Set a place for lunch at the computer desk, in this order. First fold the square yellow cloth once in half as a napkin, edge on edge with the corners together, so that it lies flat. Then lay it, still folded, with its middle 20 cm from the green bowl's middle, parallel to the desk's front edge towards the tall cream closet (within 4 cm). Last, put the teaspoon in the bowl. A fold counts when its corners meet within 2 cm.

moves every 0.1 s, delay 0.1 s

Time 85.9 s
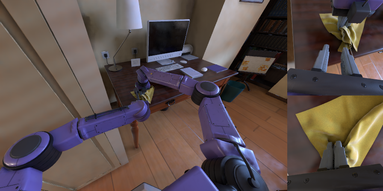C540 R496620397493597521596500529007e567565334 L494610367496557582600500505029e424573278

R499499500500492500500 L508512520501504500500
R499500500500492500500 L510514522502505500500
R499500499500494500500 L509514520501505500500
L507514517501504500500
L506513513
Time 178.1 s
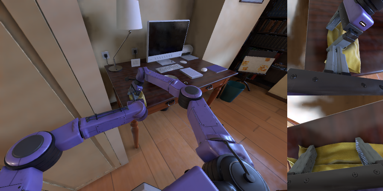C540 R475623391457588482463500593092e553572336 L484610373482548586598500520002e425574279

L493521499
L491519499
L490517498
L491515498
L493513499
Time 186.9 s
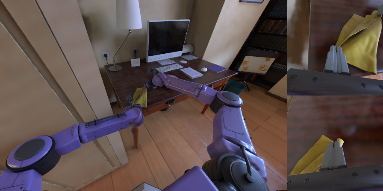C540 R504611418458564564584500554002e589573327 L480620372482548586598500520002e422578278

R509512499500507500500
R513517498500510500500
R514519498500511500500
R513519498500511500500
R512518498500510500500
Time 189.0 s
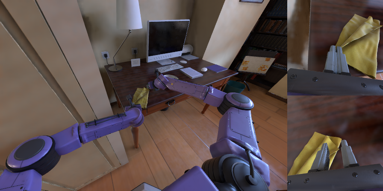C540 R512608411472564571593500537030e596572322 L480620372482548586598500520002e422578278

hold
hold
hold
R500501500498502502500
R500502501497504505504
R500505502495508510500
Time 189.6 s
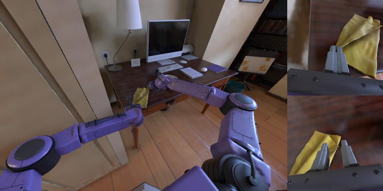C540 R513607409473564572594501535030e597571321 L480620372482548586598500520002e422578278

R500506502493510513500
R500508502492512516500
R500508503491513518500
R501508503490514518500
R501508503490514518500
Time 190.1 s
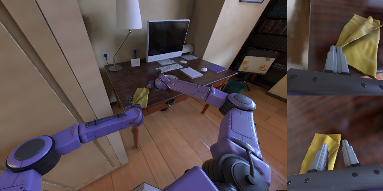C540 R513609410471566570596519522034e596572322 L480620372482548586598500520002e422578278

R500508503490514518500
R500507503491514518500
R499507503492512516500
R499506503494510513500
R498507505496507508500
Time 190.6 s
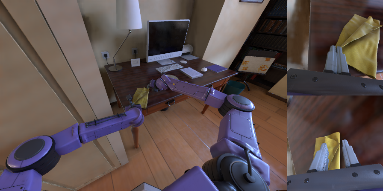C540 R513612411468567567590543500034e596574322 L480620372482548586598500520002e422578278

R497510507
R496511509
R495512510
R494511511
R494511510
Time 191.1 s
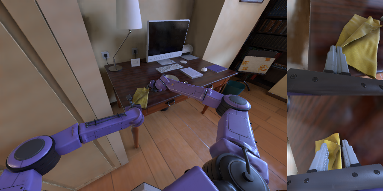C540 R512616414467567566587549493034e594575324 L480620372482548586598500520002e422578278

R496508508
hold
hold
hold
hold
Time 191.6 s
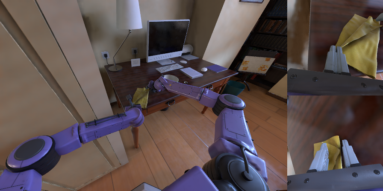C540 R511619417467567567587549493034e592576325 L480620372482548586598500520002e422578278

R499500500500500500488
R498500501500500500476
R498499501
R498499501500500500490
hold
R499499500
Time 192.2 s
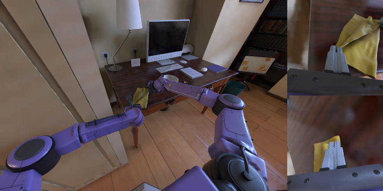C540 R510618417467567567587549493001e591576325 L480620372482548586598500520002e422578278

R499499500
R498498500500499500500
R498496500501498498500
R499492499502496496500
R500487498503494494500
R500484497504492492500
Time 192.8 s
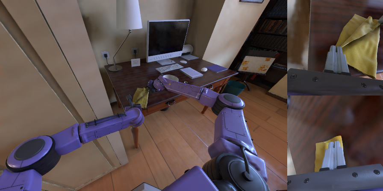C540 R510617417467567567588548496001e591575325 L480620372482548586598500520002e422578278

R500485497504492492500e502498499
R499487497503493493500
R499492498
hold
hold
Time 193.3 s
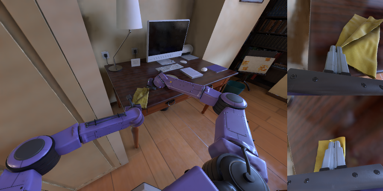C540 R510612416467567566592540506001e592574325 L480620372482548586598500520002e422578278

hold
hold
R500495499502497497500
R499489497503495493500
R499480495504492489500
R498474493505489485500
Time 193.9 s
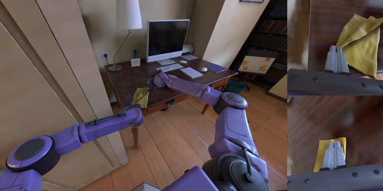C540 R510610415467567567593536510001e592573325 L480620372482548586598500520002e422578278

R495470494506488482500
R492470496507488481500
R487474500506490481500
R484480505505493482500
R478489510503498486500
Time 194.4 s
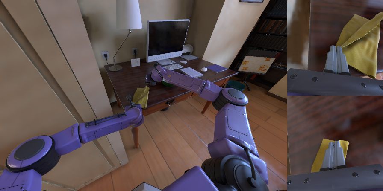C540 R507599414473569567596512526001e589568326 L480620372482548586598500520002e422578278

R474498514502503490500
R472505517502507494500
R472510517501508497500
R475513516501509498500
R479514514501508499500
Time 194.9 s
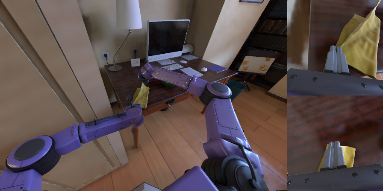C540 R497599419484570570598500521001e576564332 L480620372482548586598500520002e422578278

R486510510
hold
R497503502
hold
hold
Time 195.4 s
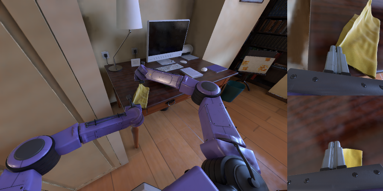C540 R493602422489569571599500515001e567565334 L480620372482548586598500520002e422578278

hold
hold
R497507503500502500500
R493515507500504500500
R490523509500506500500
R489526510500506500500
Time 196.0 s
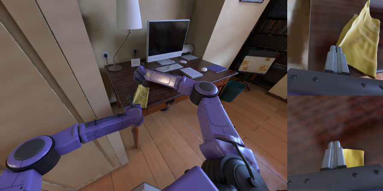C540 R492605423491569572599500513001e565565334 L479620372482548586598500520002e422578278

R490526509500506500500
R491525509500505500500
R493525507500505500500
R494524506500505500500
R496521504500505500500
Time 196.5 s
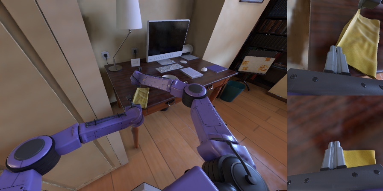C540 R488616427497570572600500505001e556570336 L480620372482548586598500520002e422578278

R498517503
hold
R500506501500501500515
hold
hold
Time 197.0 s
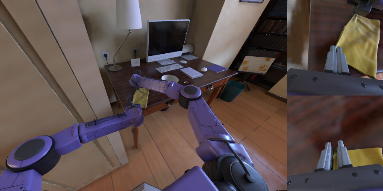C540 R487620428499570572600500502016e553572336 L480620372482548586598500520002e422578278

hold
R500499500
R500492501
R500484501500500500505
R502476500
R506473498500499500503
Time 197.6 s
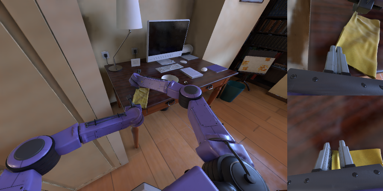C540 R487617428499570572600500502021e553571336 L480620372482548586598500520002e422578278

R515472493500498500500
R524472489500497500504e534490497
R530472485500496500500
R533473484500496500500
R530475486500496500500
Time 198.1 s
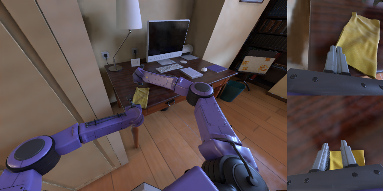C540 R496606424496569572600500506028e565566334 L480620372482548586598500520002e422578278

R524480488
R516488492
R508494496500499500505
hold
R501499500500500500497
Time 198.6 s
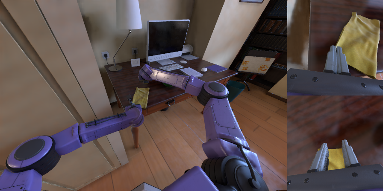C540 R502601421494569572600500508033e573564332 L480620372482548586598500520002e422578278

hold
hold
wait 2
L500498500
L500496500500500500514
L500496500500500500512
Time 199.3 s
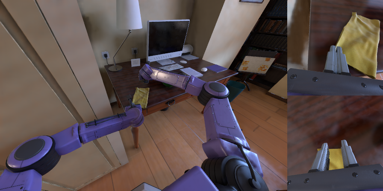C540 R502600421494569572600500508030e574564332 L480620372482548586598500520002e422578278

hold
L500498500
hold
L500499500
L500498500500500500504
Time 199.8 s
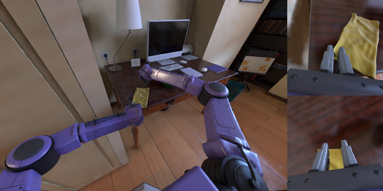C540 R502600421494569572600500508030e574564332 L480619372482548586598500520014e422578277

L500492499499500499500
L501485497498500499507
L503479493498501499500
L507477488497502500506
L511478481496504500500
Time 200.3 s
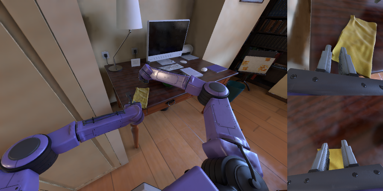C540 R502601421494569572600500508030e574564332 L480615371483549585598500520027e421576277

L515478475495506499503
L515481474495506499500
L513484477495506499500
L509490484
hold
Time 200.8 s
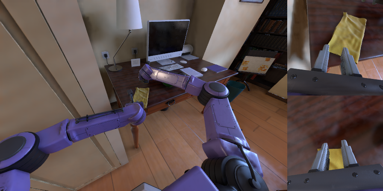C540 R502600421494569572600500508030e574564332 L486607361490555583599500512030e418569276

hold
hold
hold
L506498488499502500503
R500500499500499500503 L512497476498504500508
R500500497500496500500 L519496459496507500500
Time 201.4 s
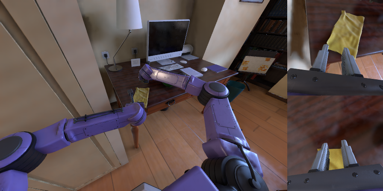C540 R502601421494569572600500508031e574564332 L487606359491556582599500511038e417569276

R501500494499492499506 L523495446494509500506
R501501490498486499500 L521493437493512500500
R502501487498480499507 L513492433492514500500
R502501485498477499500 L498491436493518501500
R502501483498475499506 L482490443494521501500
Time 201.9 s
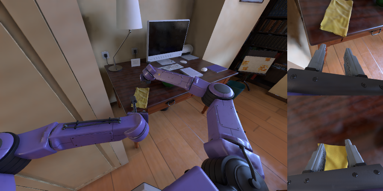C540 R503601418484571569597499523046e578565331 L494604338502562578600500497044e413565273

R501502482497474499500 L466491450495524502500
R501503482497474499507 L454491456495525501500e429518443
R501504481497474499500 L446490459496525501500e429520430
R502505480497474499506 L443490460496525501500e434521420
R501506480498474499500 L443490461496525502500e445517416
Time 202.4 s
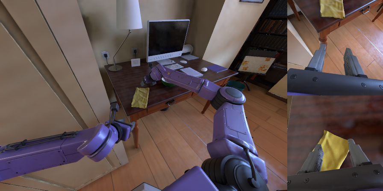C540 R503602411463573557584499555065e588567327 L480600319525567570594501466044e389568257

R501507480498474499507 L446490463497524502500
R500508481498474499500 L455491469497520501500
R500509481498474498507 L465493476498515500500
R499510480498473498500 L478496485
R499511480499473498506 L488498492499505500500
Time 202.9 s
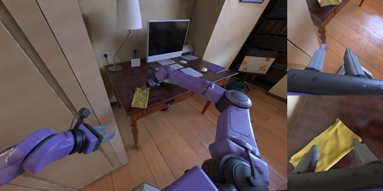C540 R503605403448576540560499580079e593570324 L461597307541570558581501442044e373573227

R499511479499473498500
R499512479499474498506
R500512480498475498500
R500511481498476498503
R500509484499480499500
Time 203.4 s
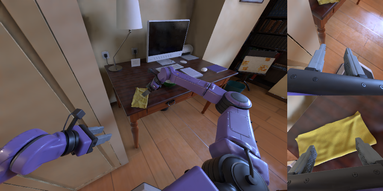C540 R503610395440578519529499596094e593571324 L459597305543570557580500439044e372573222

R500507488499485499500
R500504492
hold
R500500498500498500500
hold
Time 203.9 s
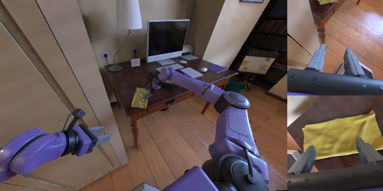C540 R503612391439579508513500599094e593572324 L459597305543571557580500439044e372573222

R500500500
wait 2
R498501501500504500500
R496503501500508500500
R493505502500513500500
R491506503501518501500
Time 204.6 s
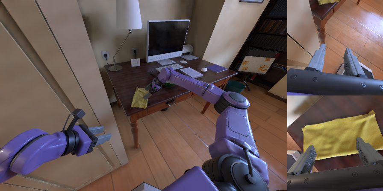C540 R502612392439579510517500599094e593572324 L459597305543571557580500439044e372573222

R489507504501521501500
R489508504501523502500
R489508504501523502500
R489509503501522502500
R491507502501520502500e499503501
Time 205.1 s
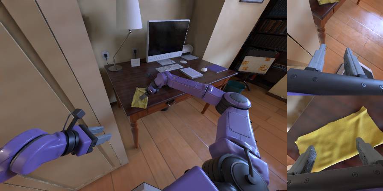C540 R499615393443578528544500590094e594572324 L459597305543571557580500439044e372573222

R493507502500516501500
R496509501500511501500
R497511501
R498513500
R500513501500500500500
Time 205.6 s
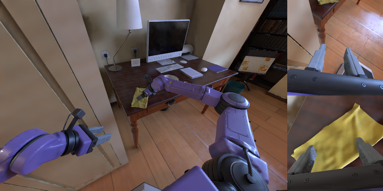C540 R496619394448577538559500581094e593573324 L459597305543571557580500439044e372573222

R503510504500497500500
R507506509500492499500
R511502515500487499500
R515502519500482499500
R519502523500478499500
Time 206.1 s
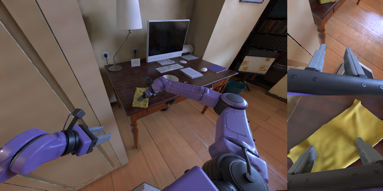C540 R498622396446577534554500584094e592574325 L459597306543570557580500439044e372573223

R521502526500476499500
R521502527500475498500
R522502527500475498500
R521502526500475499500
R520502524500477499500
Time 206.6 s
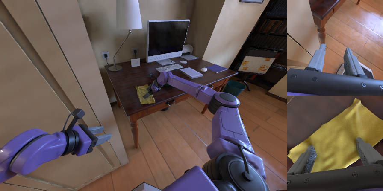C540 R505622405440578516526500597094e587575328 L459597306543570557580501439044e372573223

R516502519500481499500
R512501514500486499500
R507501509500491499500
R504500505
R502492502
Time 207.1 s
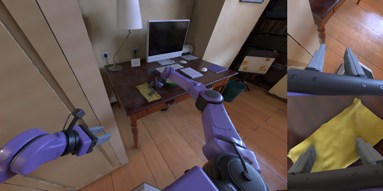C540 R511622413438579501501500600094e573575333 L459597306543570557580500439044e372573223

R501483501
R501474500
R503468500
R506463500500501500500
R509461500
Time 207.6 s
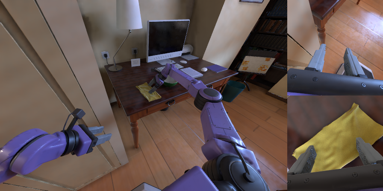C540 R512615413439579500500500600094e573572333 L459597305543571557580500439044e372573222

R510462499
R509468499500501500500
R506478499
hold
R502495500
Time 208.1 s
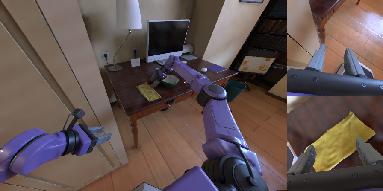C540 R515602413439579501501500600094e574567333 L459597305543571557580500439044e372573223

hold
hold
hold
R504498498500504501496
R509496496500508501488
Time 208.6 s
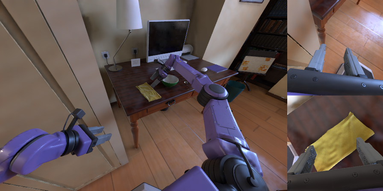C540 R516601413439579501502500600090e575566332 L459597305543571557580500439044e372573222

R516492493501514502500
R522489491501519502492
R526487489501522503500
R528486488501524503492
R530487488501525504500
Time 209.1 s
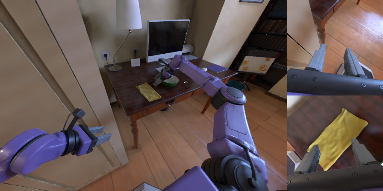C540 R523598410439577515523499597066e588567327 L459597305543570557580500439044e372573222

R531488489501525504493
R534490492501525504500
R535492494501525503497
R536495497501525502500
R536497499501525502500
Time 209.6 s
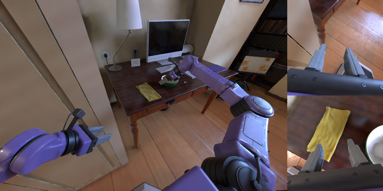C540 R535594407444574536554500584056e604569315 L459597305543571557580500439044e372573222

R537499501502525502500
R538501502502525501495
R540502503502525501500
R541503504502525501497
R542504505502525501500
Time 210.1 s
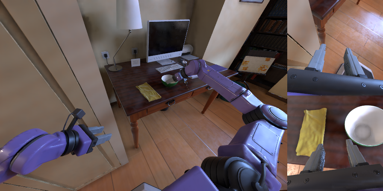C540 R550594407458572555579499561048e612572306 L459597305543571557580500439044e372573222

R542504505502525501497
R540505505502525501500
R540506505502525501500
R542509505502525501500
R545512506503526501500
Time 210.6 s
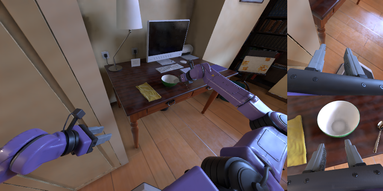C540 R568596409480570569596500529045e617576299 L459597305543571557580500439044e372573222

R548516506504526501500
R549518507504525500497
R549520507504524500507
R546521507504523500500
R539518506504520500500
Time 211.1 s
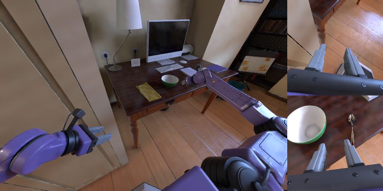C540 R585602412501567574600500499042e618577295 L459597305543571557580500439044e372573222

R529514504503515500500
R518509502502510499500
L500500500
hold
hold
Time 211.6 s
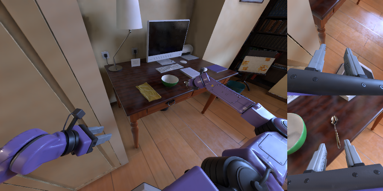C540 R594607413514564575598500482042e619578294 L459597305543571557580500439044e372573222

R500500500500500500500
hold
R500501502500500500497
R503505510500499500507
R505510520500498500496
R507516530
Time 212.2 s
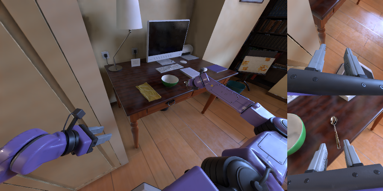C540 R594607414514564575598500482039e618578295 L459597306543570557580500439044e372573223

R509519536500497500492
R509521538500497500500
R510520538
R508519531501498500500
R506518523501498500500
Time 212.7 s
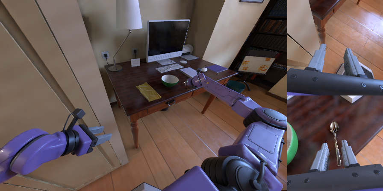C540 R598615428511565575599500485031e613575304 L459597305543571557580500439044e372573223

R503517513
R502516506500499500503
R501511502
R500507500500500500500
R500503500500500500496
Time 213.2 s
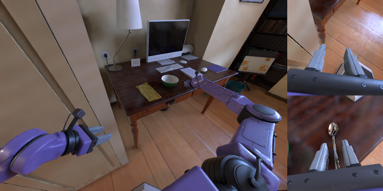C540 R599621433510564576599500487034e609575309 L459597306543571557580500439044e372573223

hold
hold
R500500500500500500470
hold
hold
